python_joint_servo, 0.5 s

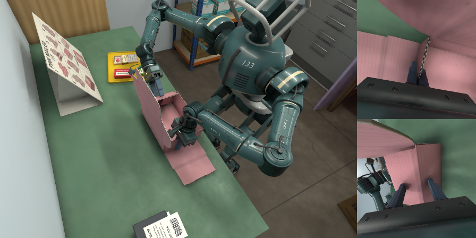R joints 97 67 -103 117 -48 40 -151, 415 -123 88, 11 82 -57, 2 -57 -82, 57. L joints 89 36 -92 111 75 -83 71, 462 107 17, 25 -2 -97, -8 -100 0, 2. Torso joints 258. Base. Camera 767 487 823, -38 -49 -79, -84 54 7
right.servo_j([1.687, 1.173, -1.802, 2.050, -0.831, 0.705, -2.639])
right.gripper.move(0.057)
left.servo_j([1.558, 0.632, -1.604, 1.934, 1.309, -1.450, 1.239])
left.gripper.move(0.002)
torso.move(0.258)
base.move(0.000, 0.000, 0.000)

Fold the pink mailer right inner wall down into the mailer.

right.servo_j([1.865, 1.033, -1.913, 2.081, -1.130, 0.792, -2.238])
right.gripper.move(0.060)
left.servo_j([1.548, 0.632, -1.610, 1.928, 1.308, -1.441, 1.237])
left.gripper.move(0.000)
